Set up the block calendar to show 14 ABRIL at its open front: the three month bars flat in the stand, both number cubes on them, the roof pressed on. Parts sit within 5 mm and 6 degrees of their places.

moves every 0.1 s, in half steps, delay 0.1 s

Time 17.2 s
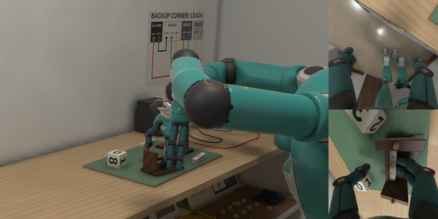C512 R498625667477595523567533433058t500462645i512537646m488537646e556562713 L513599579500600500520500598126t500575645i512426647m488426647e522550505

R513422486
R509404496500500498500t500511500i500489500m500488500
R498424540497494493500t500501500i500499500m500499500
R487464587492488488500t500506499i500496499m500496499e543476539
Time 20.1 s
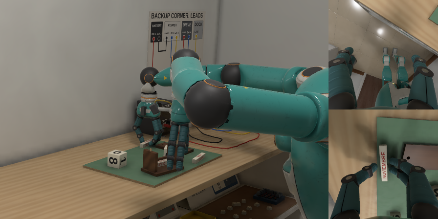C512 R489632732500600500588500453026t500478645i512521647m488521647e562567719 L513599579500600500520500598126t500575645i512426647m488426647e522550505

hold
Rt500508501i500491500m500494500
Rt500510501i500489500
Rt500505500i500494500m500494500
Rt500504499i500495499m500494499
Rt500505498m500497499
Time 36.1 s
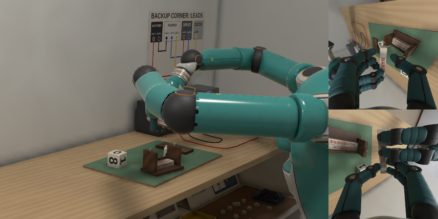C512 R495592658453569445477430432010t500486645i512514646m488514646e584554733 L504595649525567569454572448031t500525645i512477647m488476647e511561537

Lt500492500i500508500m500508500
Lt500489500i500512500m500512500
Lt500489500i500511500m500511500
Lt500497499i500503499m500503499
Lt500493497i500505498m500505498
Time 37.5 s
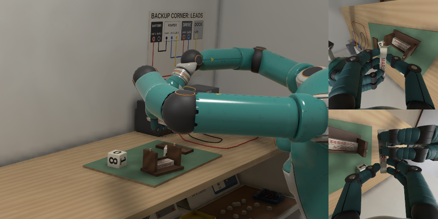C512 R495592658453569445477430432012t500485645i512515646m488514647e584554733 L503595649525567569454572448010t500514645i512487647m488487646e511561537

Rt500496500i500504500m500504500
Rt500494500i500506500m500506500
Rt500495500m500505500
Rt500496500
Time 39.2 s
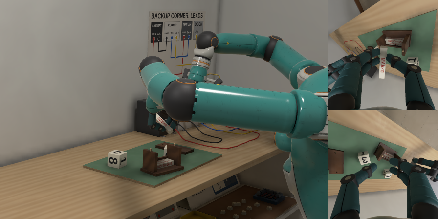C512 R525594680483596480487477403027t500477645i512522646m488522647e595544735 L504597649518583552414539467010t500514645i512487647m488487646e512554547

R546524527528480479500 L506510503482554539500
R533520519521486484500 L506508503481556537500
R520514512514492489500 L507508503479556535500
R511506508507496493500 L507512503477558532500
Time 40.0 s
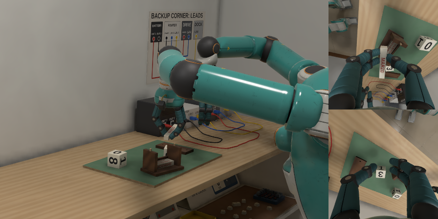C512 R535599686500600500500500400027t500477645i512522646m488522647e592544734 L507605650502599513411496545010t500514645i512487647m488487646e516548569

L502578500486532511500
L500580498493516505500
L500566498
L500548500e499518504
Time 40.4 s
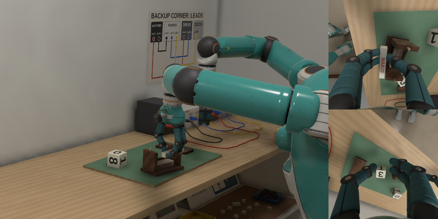C512 R535599686500600500500500400027t500477645i512522646m488522647e592544734 L507620649497600504423495564010t500514645i512487647m488487646e517556573

L500532500
L500516500500500500500
L500508500
hold
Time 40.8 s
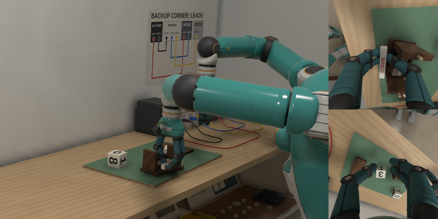C512 R535599686500600500500500400027t500477645i512522646m488522647e592544734 L507627649497600504423495564010t500514645i512487647m488487646e517557573

hold
hold
hold
L493504507494496497500
L487510514489494492500
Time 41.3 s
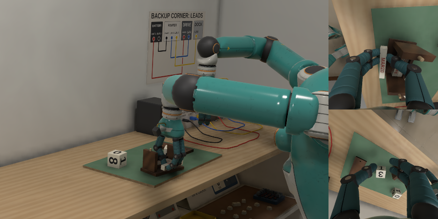C512 R535599686500600500500500400027t500477645i512522646m488522647e592544734 L506627650498600502422497563010t500514645i512487647m488487646e517558575

L493510515
L500508510496500497500
L503508507
L502508502
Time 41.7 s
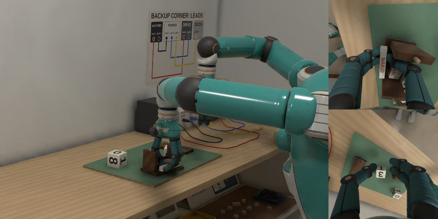C512 R535599686500600500500500400027t500477645i512522646m488522647e592544734 L506629652501600498421502562010t500514645i512487647m488487646e520560581

hold
L500502500
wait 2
Lt500490496i500510496
hold
Lt500492497i500508497m500507498
Lt500497499i500503499m500502499
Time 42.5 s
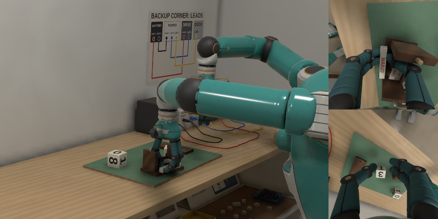C512 R535599686500600500500500400027t500477645i512522646m488522647e592544734 L505630652501600498421502562010t500514645i512487647m488487646e520560580

Lt500501500i500499500m500499500
Lt500502500i500498500m500498500
Lt500502500i500497500m500498500
Lm500498500
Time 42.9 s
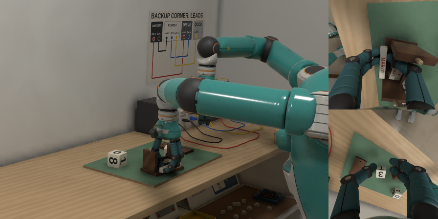C512 R535599686500600500500500400027t500477645i512522646m488522647e592544734 L506630652501600498421502562014t500516645i512485647m488485647e520560580

Li500499500
Lt500502500
hold
L500490500t500502500
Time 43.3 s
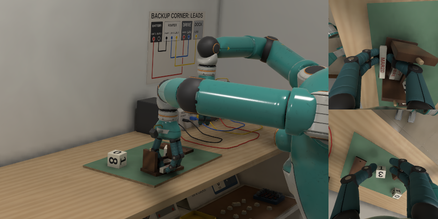C512 R535599686500600500500500400027t500477645i512522646m488522647e592544734 L506630652501600498421502562016t500516645i512484647m488483647e520560580

L502480500t500502500
L502480500t500501500i500499500
L500488500
L500494500t500500501
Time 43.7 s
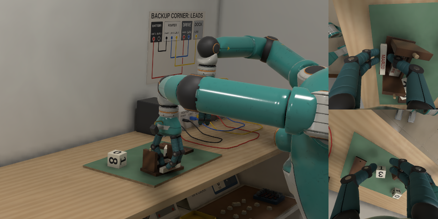C512 R535599686500600500500500400027t500477645i512522646m488522647e592544734 L506626652501600499421502562018t500518645i512483647m488483647e520558580

hold
hold
Lm500499500
L500500502502500502500t500504500i500496500m500496500
L500494510514506513500t500512500i500488500m500488500
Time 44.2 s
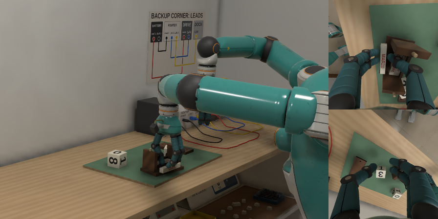C512 R535599686500600500500500400027t500477645i512522646m488522647e592544734 L506626652500600499421501562020t500519646i512482647m488482647e520558580

L502488519526514525500t500520500i500480500m500480500
L506486523531518530500
L508490524529516530500
L502506519519510520500
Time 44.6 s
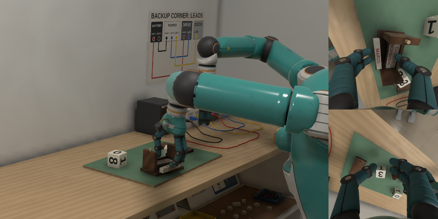C512 R535599686500600500500500400027t500477645i512522646m488522647e592544734 L506623657481596520431473567057t500538646i512464647m488464647e517554572

L497520514508506510500
L491518515
L486508518
L486502518
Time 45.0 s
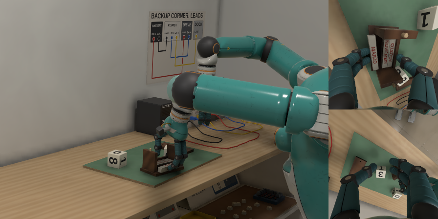C512 R535599686500600500500500400027t500477645i512522646m488522647e592544734 L504626661477595523434467568059t500539646i512462647m488462647e517556574

L487500514
hold
hold
hold
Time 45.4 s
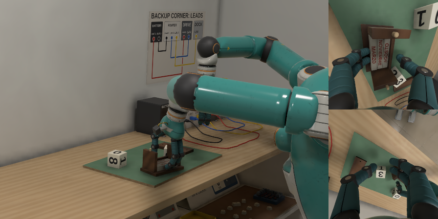C512 R535599686500600500500500400027t500477645i512522646m488522647e592544734 L503626663478595523434468568059t500539646i512462647m488462647e518557575

L498498502
L495498505
L495498503500502500500
hold
L500500500
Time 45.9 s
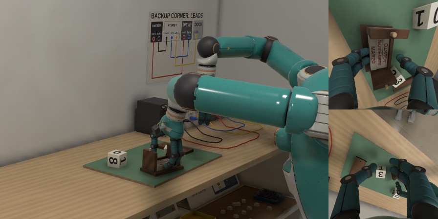C512 R535599686500600500500500400027t500477645i512522646m488522647e592544734 L502626663478595524435468569060t500539646i512461647m488462647e518557576

hold
hold
Rt500491500i500509500m500509500 L505482493502500500500
Rt500483500i500518500m500517500 L511462484
Rt500484500i500517500m500517500 L513442466498502500500
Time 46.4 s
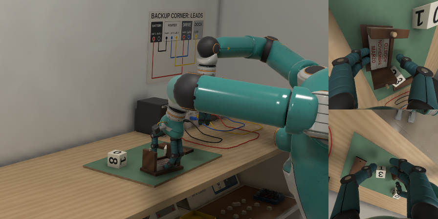C512 R535599686500600500500500400036t500473645i512526646m488526647e592544734 L503623662477594525435467568060t500539646i512462647m488462647e517554573

R496502499500496500500m500511500 L513432445494506499500
R473506493500470500500 L511442421491510496500
R448512486500442500500t500498500 L511466398487514493500
R434514483500428500500 L509480388487516493500
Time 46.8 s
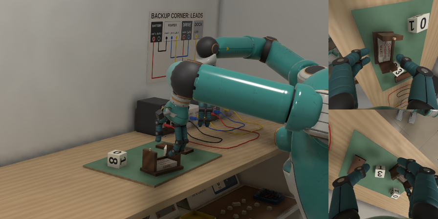C512 R531600685500600500515500401063t500460645i512540646m488540647e587546732 L506611649480596521438471573060t500539646i512462647m488462647e514546559

R434514483500428500500 L509482388487518493500e493476409
R434514481502428500500 L512480386485518491500
R434514483502426502500e443514471 L512478386485518491500
R434514483500426502500e447514469 L510482386485518491500
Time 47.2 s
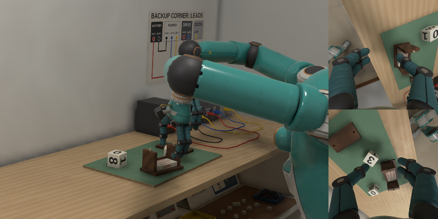C512 R517603681501600500563500423064t500459645i512540646m488540647e574551727 L508607624487598514447481583060t500539646i512462647m488462647e514542539

R434514483500428502500e449514468 L510482386487518491500
R434516483500428500500 L509482390487516491500
R434516483500426502500 L510484394487516491500
R436516482500426502500 L509486402489516492500
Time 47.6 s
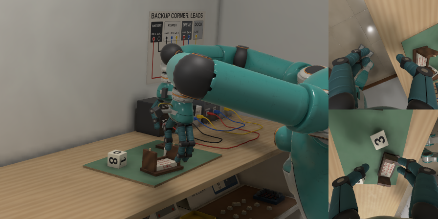C512 R503606678501600500594499467064t500459645i512540646m488540647e562554719 L511603600493600507457491590060t500539646i512462647m488462647e518539519

R438514482502428502500 L508488414491514492500
R438514484502428502500 L506490436493510495500
R438514486500428502500 L503490454495506495500
R436516486500426500500 L503492466494504497500
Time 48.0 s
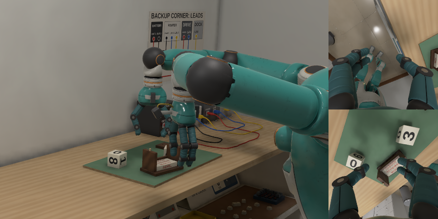C512 R489609674500600500598500520064t500459645i512540646m488540647e553557709 L513600583498600502466497594060t500539646i512462647m488462647e523539507

R436516486500426500500 L501496474496504497500
R438516484500428502500 L501498486
R440514484500434502500
R449512488502444502500
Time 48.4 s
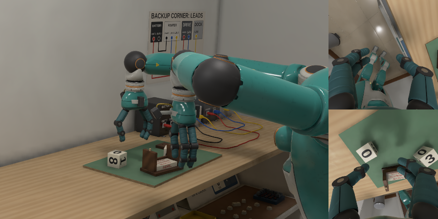C512 R475613671501600499574500567064t500459645i512540646m488540647e544559695 L513599579500600500468500595060t500539646i512462647m488462647e525539505

R461508490502456502500 L500500500
R471506494500466502500 Le502494500
R478504496500474502500
R488504498500486500500
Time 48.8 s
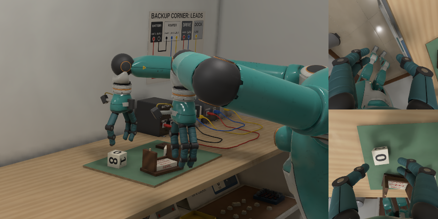C512 R467615669500600499550500587064t500459645i512540646m488540647e540560686 L513599579500600500468500595060t500539646i512462647m488462647e525538505

hold
R500500500
hold
hold
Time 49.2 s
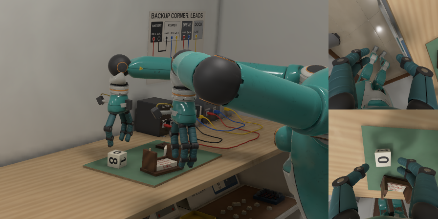C512 R466615669501600500547500588064t500459645i512540646m488540647e539560685 L513599579500600500468500595060t500539646i512462647m488462647e525538505

hold
R498522500502500502500
R498544500
R500554500
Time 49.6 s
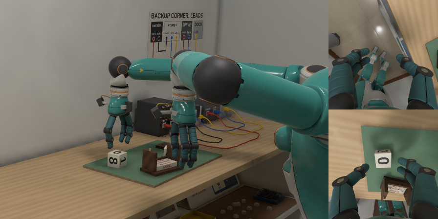C512 R466619669500600501547500588064t500459645i512540646m488540647e539562685 L513599579500600500468500595060t500539646i512462647m488462647e525538505

R500550500
R500540500
R500528500
R500514500
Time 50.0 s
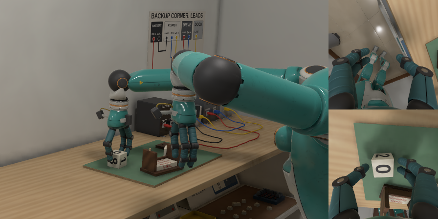C512 R466628669499600500547500588064t500459645i512540646m488540647e539567685 L513599579500600500468500595060t500539646i512462647m488462647e525538505

hold
hold
Rt500504500i500496500m500496500
Rt500512500i500488500m500488500
Rt500512500i500488500m500488500
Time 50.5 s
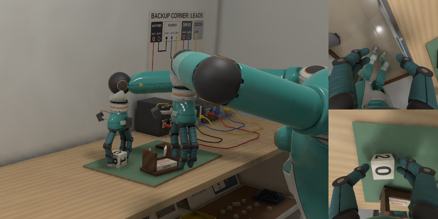C512 R466629669499600500547500588055t500463645i512536646m488536647e539567685 L513599579500600500468500595060t500539646i512462647m488462647e525538505

Rt500504500i500497500m500497500
Rt500505499i500496499m500496499
Rt500510498i500493499m500493498
Rt500516496i500488498m500487497
Ri500488498
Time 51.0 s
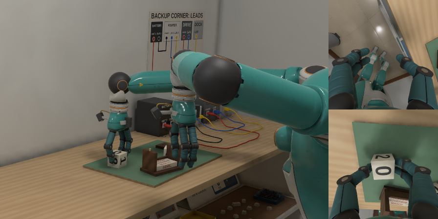C512 R466629669499600500547500588041t500471645i512529646m488529646e539567685 L513599579500600500468500595060t500539646i512462647m488462647e525538505

Rt500515496i500488498m500487498
hold
Ri500488497
Rm500488497
hold
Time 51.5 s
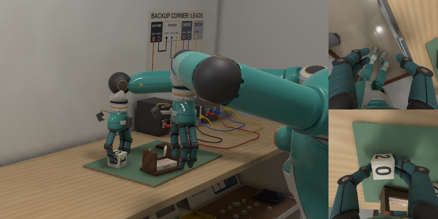C512 R466628669499600500547500588040t500471645i512528646m488528647e539567685 L513599579500600500468500595060t500539646i512462647m488462647e525538505

R500496500 Lt500502500i500498500m500498500
R502476500496506499500
R508452502494516499500 L499498506502504502500t500502500
R520440500487538495500 L499488535508520510500
R531438498479558492500 L500478565515540517500
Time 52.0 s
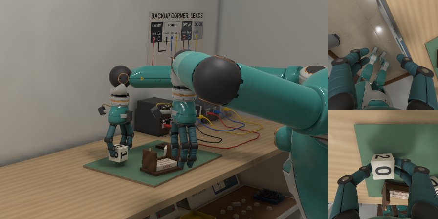C512 R468620668501600495559503581040t500471645i512528646m488528647e541563689 L513598582497600503474496596063t500541646i512460647m488460647e524538506

R536446501478566488500 L500472586518552524500
R538454501479568484500 L498472593519556528500e484490540
R536460501477568481500 L498472595519556530500
R536462501478566479500 L500474596516556534500
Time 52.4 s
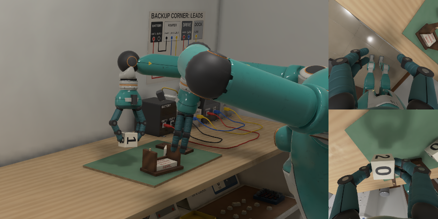C512 R476610668504597478591506542040t500471645i512528646m488528647e546561699 L512592601482596520515483597064t500541646i512460647m488460647e521536515

R536464501478566475500 L499476598515554538500
R537464499479566472500 L498474597513554539500
R537464499482564468500 L498470595508552542500e489488557
R537466499482562466500 L500470596508550544500
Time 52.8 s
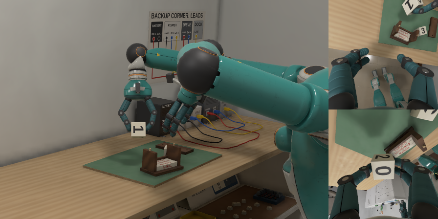C512 R485602668508592461599489494040t500471645i512528646m488528647e552560708 L511586623467587538557486581064t500541646i512460647m488460647e517536527

R536464501481560464500 L500472596505546546500
R538466501481560462500 L497476591505544548500
R537466499484558458500 L495480587503540547500
R533468496484552458500 L493486578500534543500
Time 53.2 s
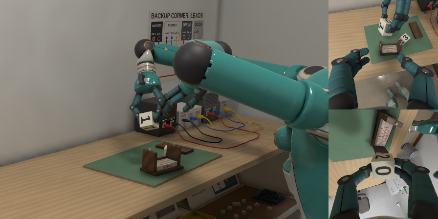C512 R493594667511583445580460456040t500471645i512528646m488528647e558560715 L510581643455572553581509557064t500541646i512460647m488460647e516535540

R527472497487542463500e522490521 L489494565499524535500e499498547
R520478500490534469500 L488500551501516525500e501500537
R516482499492524476500 L488504532502508513500
R513488498495516485500 L489508516
